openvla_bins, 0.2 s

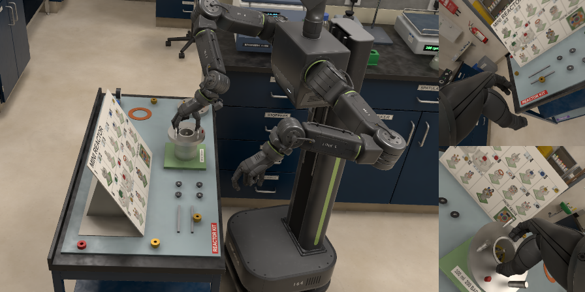R -114 -60 1831, -8 81 58, -97 6 -22, 55, tips 13 4 104, 20 72 105, 6 71 105, -8 34 50, -18 33 45. L 84 110 1498, -8 82 57, 96 -10 28, 55, tips 13 -5 105, 20 -72 105, 5 -73 105, -8 -34 55, -18 -33 50. Base. Camera 1146, 8 -82 -57

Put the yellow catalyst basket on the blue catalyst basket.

128 128 128 128 128 128 178 128 130 128 128 127 128 128 129 128 128 127 127 128 128 128 128 128 128 128 128 128 174 128 128 128 128 128 128 128 128 128 128 128 128 128 128 128 128 128 128
